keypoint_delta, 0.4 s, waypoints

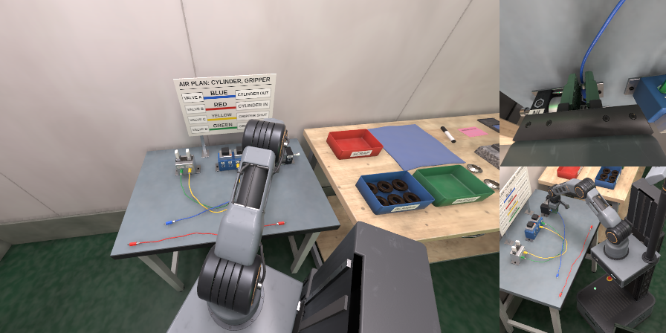R 114 673 658, -1 100 7, -99 0 -15, 13. Base. Head -65 46. Camera 722, 0 72 70, 100 0 0

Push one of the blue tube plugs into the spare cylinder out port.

R498500513489499499514499503 B500500500
